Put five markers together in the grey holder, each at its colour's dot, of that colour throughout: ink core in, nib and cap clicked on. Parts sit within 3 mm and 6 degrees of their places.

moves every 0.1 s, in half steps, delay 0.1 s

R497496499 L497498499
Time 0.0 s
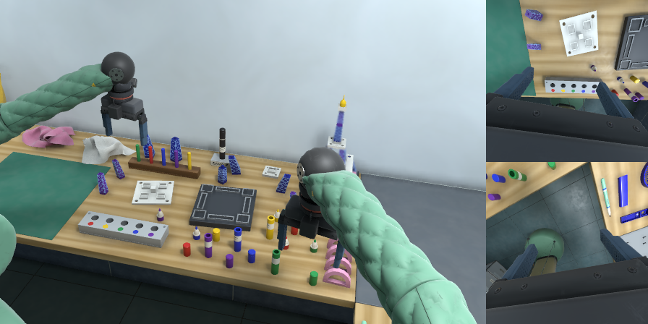C534 R535686433501600500592499460110e562628309 L422687553499600502592501461110e307685530

B496496496
B487487487
B478477478
B473472474
B475474476
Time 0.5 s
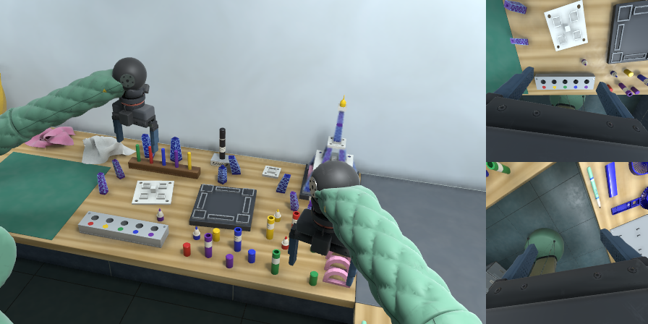C534 R543686414501600500589499455110e563629288 L437687540499600502590501456110e321685523

R498498501 B483482483
hold
hold
hold
hold
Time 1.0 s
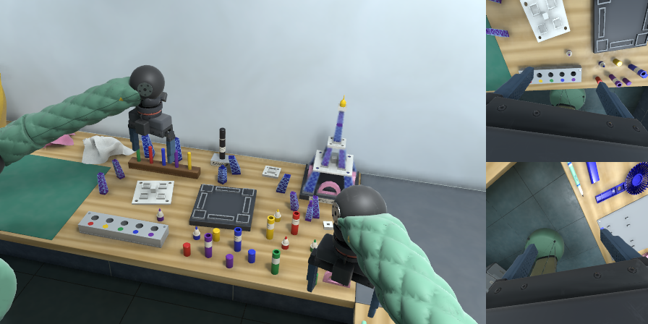C534 R546686405502600499588498452110e563626279 L444688535499600501588501453110e328685519

hold
hold
hold
hold
hold
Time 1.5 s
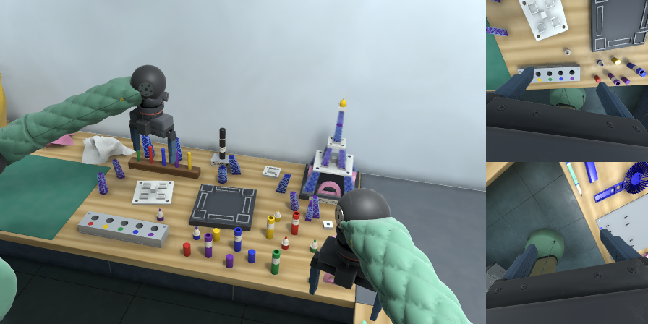C534 R547686403501600500588499452110e563627278 L445687533499600502588502453110e329685519

hold
L507500487500496500460e511496501
L516504478500492500460e511484501
L532512463500490500460e517468501
L545520450502490499500e523456501
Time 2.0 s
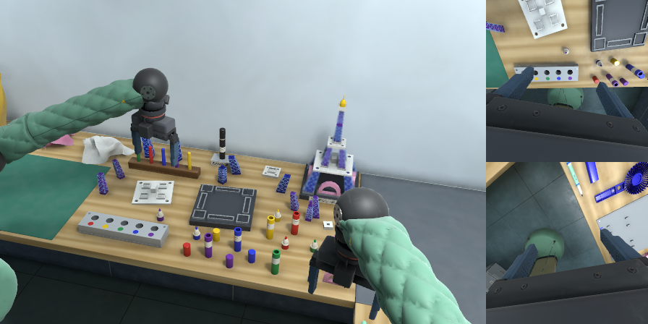C534 R547686403501600500588499452110e563628277 L449689529499600502591502458110e330681519

L557528440499490498500e529442499
L563532434499490498460e537432497
L565534434499490498460e550458499
L564536436499490498500
L565544438499490498500
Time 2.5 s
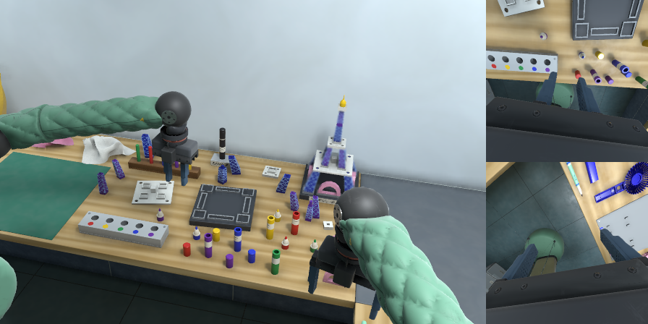C534 R547686403501600500588499452110e563628278 L466698512499600502594502466034e340669519

L562548443499492498500
L558554444500490500500
L556558445500490500500
L545562455499490498500
L530564468499490498500
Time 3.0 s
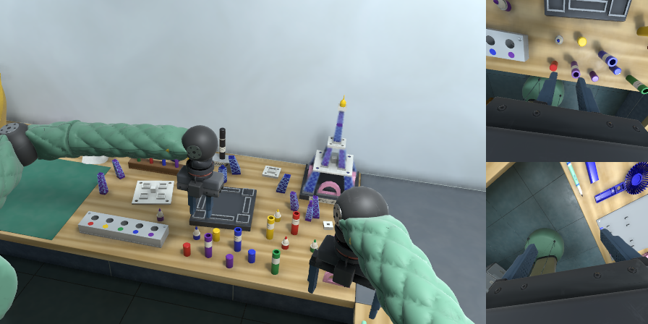C534 R547686403501600500588499452110e563627278 L482716497499600502597502476034e356675519

L515550481499492498500
L504532492e515518500
L499514498e508506500
hold
L497496497500498500500
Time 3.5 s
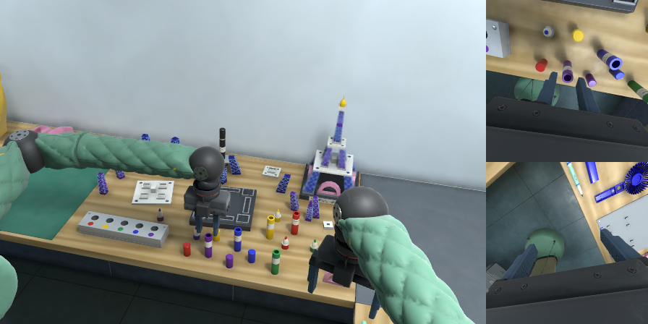C534 R547686403501600500588499452110e563627278 L484723495499600502598501479034e359679519

L497496499
hold
hold
hold
L495496497
L495494497
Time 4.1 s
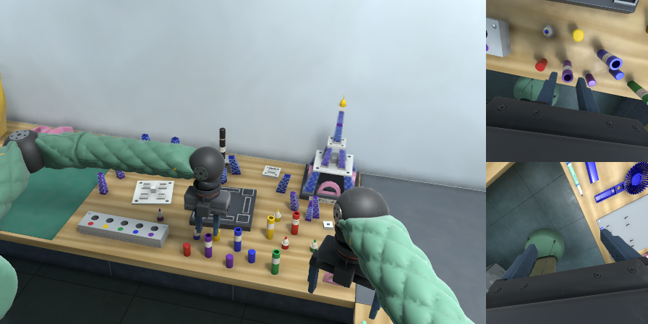C534 R547686403501600500588499452110e563627278 L483723495499600501598501480034e358679519

hold
hold
hold
L500512500
L502528499
L501540497
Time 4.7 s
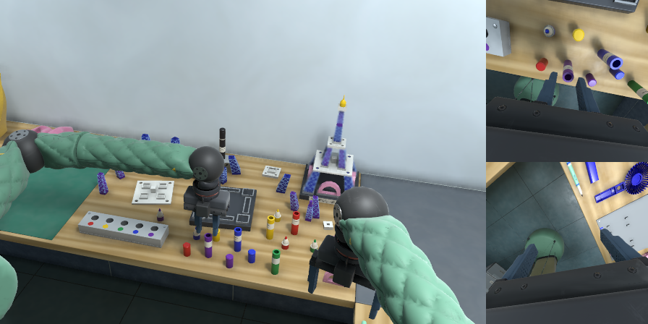C534 R547686403501600500588499452110e563627278 L484724495499600501598501480034e359680519

L499542496
L497528497
L497506499502500499500
hold
L497496499500500500466
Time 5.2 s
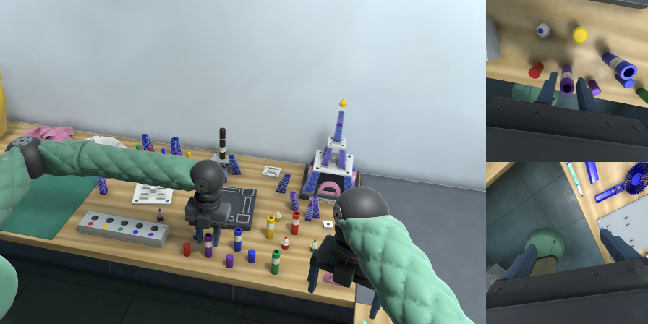C534 R547686403501600500588499452110e563627278 L484732495499600502598501480034e359683519

hold
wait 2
L497498499
hold
hold
L497486499
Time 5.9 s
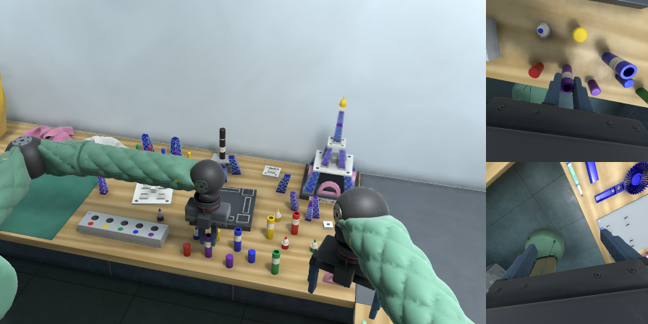C534 R547686403501600500588499452110e563627278 L484732495499600502598501480020e359683519

L497472499
L496446501
L494422502
L483408505
L468408512
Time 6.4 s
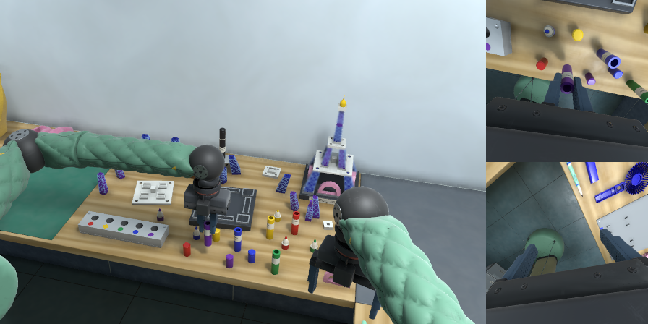C534 R547686403501600500588499452110e563627278 L483716496499600502598501480020e358676519

L446422523
L426440531e437478501
L414454533e422482499
L409460537
L408480535
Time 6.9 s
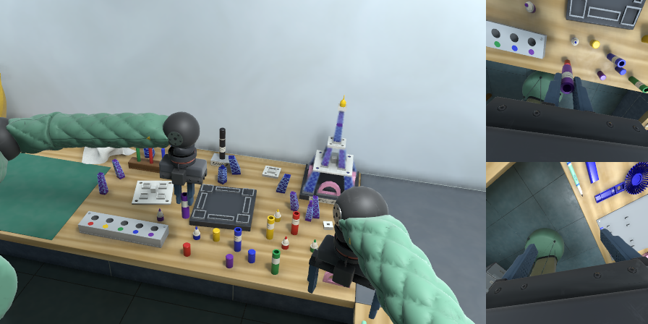C534 R547686403501600500588499452110e563627278 L464701504499600502598501480020e339669519

L411502536500502500500
L420532533
L434558529
L453574519
L477574507e479536498
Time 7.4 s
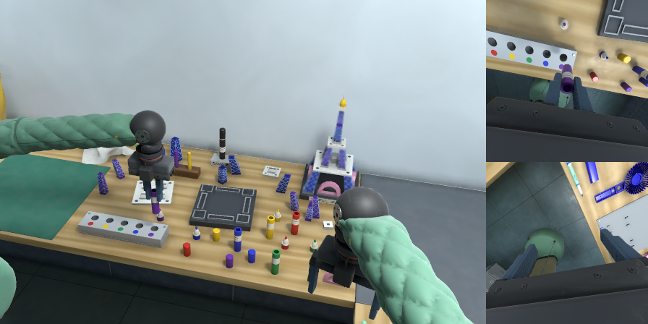C534 R547686403501600500588499452110e563628278 L445711512500600502598501479020e319677517

L492560500e492528500
L498536501e503516501
L498516501e503510501
Le509506501
hold
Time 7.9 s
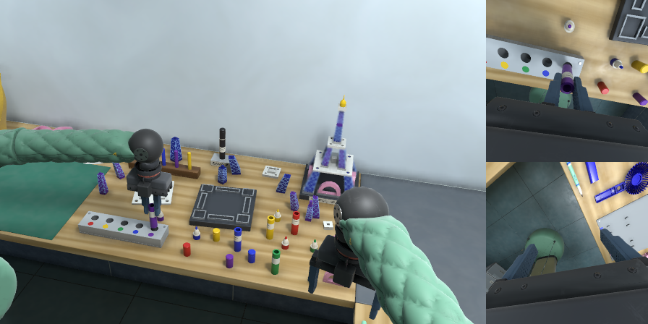C534 R547686403501600500588499452110e563628278 L444721513499600502598501479020e317681517

hold
L500504500
L500510500
L498516501
L498516501
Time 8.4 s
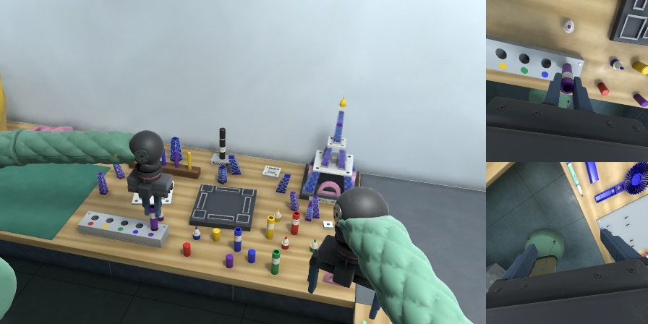C534 R547686403501600500588499452110e563628278 L445723513499600502598501479020e317682517

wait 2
L497500499
hold
L497502499
L498518501
L498532501
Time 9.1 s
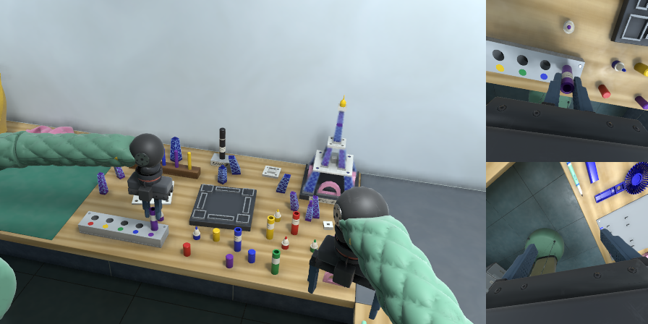C534 R547686403501600500588499452110e563628278 L445725513499600502598501479021e317683517

L499536503
L501526502500500500514
L500504500502500499511
hold
hold
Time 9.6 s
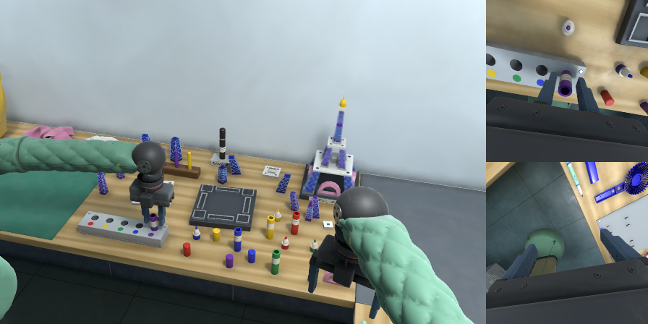C534 R547686403501600500588499452110e563628278 L445730513499600502598501479034e317685517

hold
hold
hold
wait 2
L496482499500500500503
L497464499
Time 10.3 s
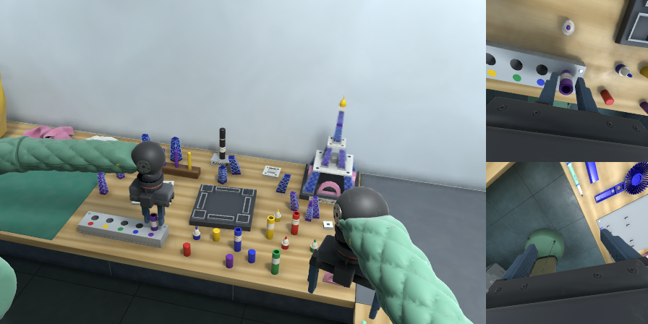C534 R547686403501600500588499452110e563628278 L445730513499600502598501479032e317685517

L502438499
L513418500
L537412499e549460508
L561428500e574464510
L583450504e593472511
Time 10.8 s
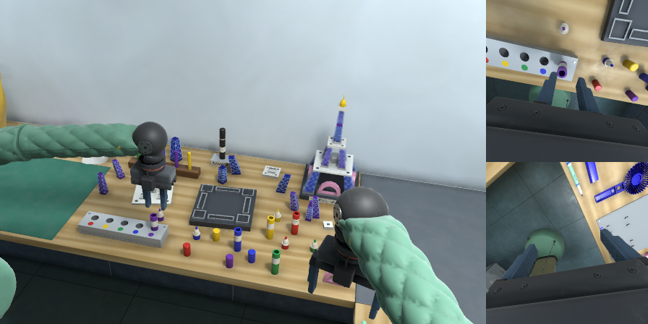C534 R547686403501600500588499452110e563628277 L451712513499600502598501479035e327675518

L593478509
L602488510
L601492508
L601494508
L597494510
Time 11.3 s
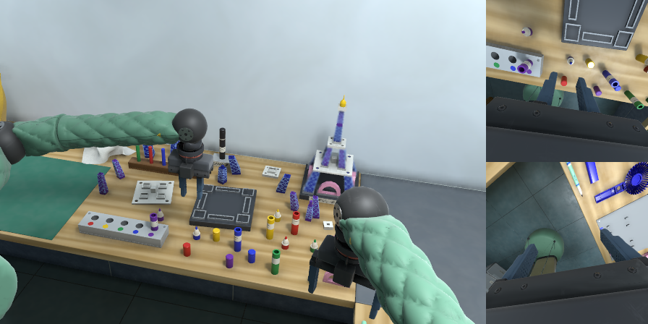C534 R547686404501600500588499452110e563627278 L477707515498600502598502479035e354672519

L597492510
L597492510
L595494508
L599494507
L601492508
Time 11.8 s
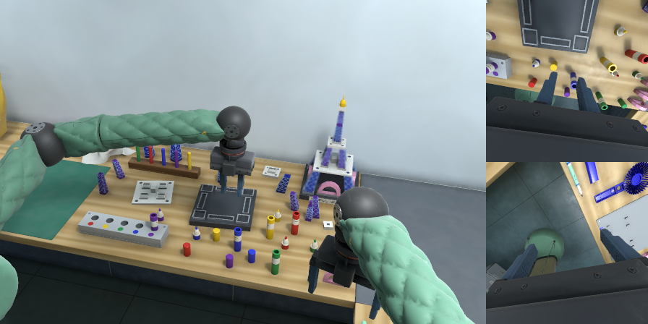C534 R547686403501600500588499452110e563627278 L507706518498600502598502479035e380671514

L601490508
L599492507501498497500
L599496507
L594512506
L583532506
